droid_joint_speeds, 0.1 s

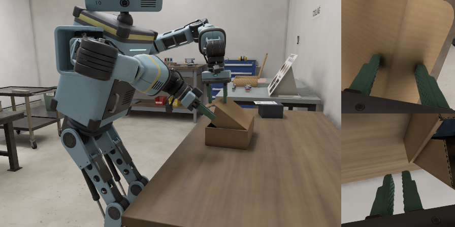R joints 110 55 -107 131 24 -60 85, 516 -181 140, 75 20 -63, -24 97 3, 13. L joints 131 6 -113 85 -74 70 -19, 510 -11 165, 7 0 -100, -100 4 -7, 52. Torso joints 436. Base. Camera 686 -1149 378, -31 92 -23, 95 32 -1

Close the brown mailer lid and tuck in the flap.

[0.38, -0.17, -0.14, -0.55, 1.22, 0.54, -0.77, 0.92, -0.04, -0.01, -0.02, -0.02, -0.01, -0.02, -0.01, 0.53, 0.010, 0.000, 0.000, 0.00]
